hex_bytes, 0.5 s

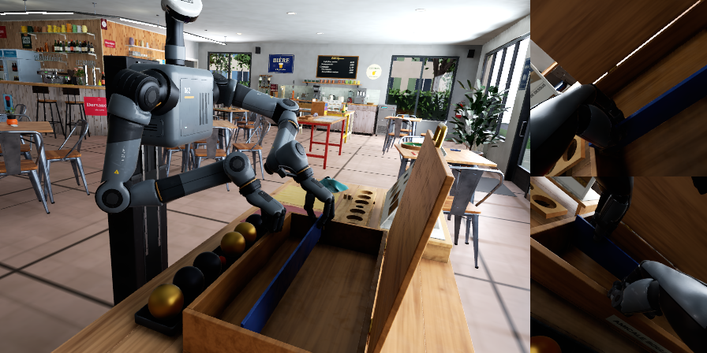R 39 408 885, 2 100 1, 92 -1 -40, 0, tips 37 65 101, 25 44 64, 6 40 65, -13 37 60. L 178 387 940, -2 100 -4, -92 0 39, 0, tips 16 -38 123, 24 -55 124, 6 -56 124, -13 -56 121. Base. Camera 495, 1 26 97, 100 -6 0

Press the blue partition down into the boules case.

800800800800800800FFF8008008008008008008008008008008008007F57FA8D0808819805FFF800800800800800800800800800800800800800800800
